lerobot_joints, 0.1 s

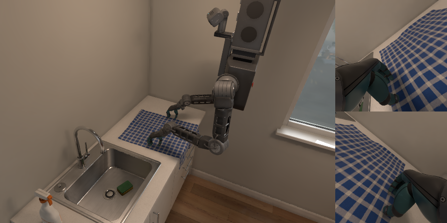R joints -3 16 -28 97 -6 -54 31, 462 -140 946, 0 -1 -100, 100 7 0, 41, tips 15 19 124, 21 75 126, 4 75 125, -12 75 122. L joints -14 13 -12 103 -6 -53 23, 439 237 946, 0 4 -100, -100 -7 0, 40, tips 15 -19 125, 21 -74 125, 4 -74 125, -13 -75 121. Torso joints 713. Base. Camera -75 1363 2060, 30 -78 -55, -91 -40 6
{"right_j1.pos": -3.2, "right_j2.pos": 15.7, "right_j3.pos": -27.7, "right_j4.pos": 97.3, "right_j5.pos": -5.9, "right_j6.pos": -54.3, "right_j7.pos": 30.5, "right_grip.pos": 42, "right_thumb_x.pos": 14.9, "right_thumb_y.pos": 18.9, "right_thumb_z.pos": 124.5, "right_index_x.pos": 21.1, "right_index_y.pos": 74.6, "right_index_z.pos": 125.7, "right_middle_x.pos": 3.7, "right_middle_y.pos": 74.7, "right_middle_z.pos": 125.4, "right_ring_x.pos": -12.1, "right_ring_y.pos": 74.8, "right_ring_z.pos": 121.7, "left_j1.pos": -13.8, "left_j2.pos": 13.3, "left_j3.pos": -11.5, "left_j4.pos": 103.1, "left_j5.pos": -5.8, "left_j6.pos": -52.5, "left_j7.pos": 23.0, "left_grip.pos": 42, "left_thumb_x.pos": 15.2, "left_thumb_y.pos": -19.0, "left_thumb_z.pos": 124.7, "left_index_x.pos": 20.7, "left_index_y.pos": -74.5, "left_index_z.pos": 125.2, "left_middle_x.pos": 4.0, "left_middle_y.pos": -74.4, "left_middle_z.pos": 124.9, "left_ring_x.pos": -12.7, "left_ring_y.pos": -75.0, "left_ring_z.pos": 121.3, "t1.pos": 713.5, "forward.pos": 0.0, "left.pos": 0.0, "turn_left.pos": 0.0}

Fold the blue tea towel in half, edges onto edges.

{"right_j1.pos": -3.1, "right_j2.pos": 15.2, "right_j3.pos": -27.9, "right_j4.pos": 94.4, "right_j5.pos": -7.2, "right_j6.pos": -51.8, "right_j7.pos": 31.1, "right_grip.pos": 42, "right_thumb_x.pos": 14.9, "right_thumb_y.pos": 18.2, "right_thumb_z.pos": 124.3, "right_index_x.pos": 21.1, "right_index_y.pos": 74.3, "right_index_z.pos": 125.4, "right_middle_x.pos": 3.7, "right_middle_y.pos": 74.7, "right_middle_z.pos": 125.4, "right_ring_x.pos": -12.1, "right_ring_y.pos": 74.9, "right_ring_z.pos": 121.6, "left_j1.pos": -13.3, "left_j2.pos": 12.9, "left_j3.pos": -12.0, "left_j4.pos": 100.2, "left_j5.pos": -6.6, "left_j6.pos": -50.3, "left_j7.pos": 23.6, "left_grip.pos": 43, "left_thumb_x.pos": 15.2, "left_thumb_y.pos": -18.5, "left_thumb_z.pos": 124.5, "left_index_x.pos": 20.7, "left_index_y.pos": -75.0, "left_index_z.pos": 125.1, "left_middle_x.pos": 3.8, "left_middle_y.pos": -74.8, "left_middle_z.pos": 125.0, "left_ring_x.pos": -12.7, "left_ring_y.pos": -75.0, "left_ring_z.pos": 121.3, "t1.pos": 713.7, "forward.pos": 0.0, "left.pos": 0.0, "turn_left.pos": 0.0}
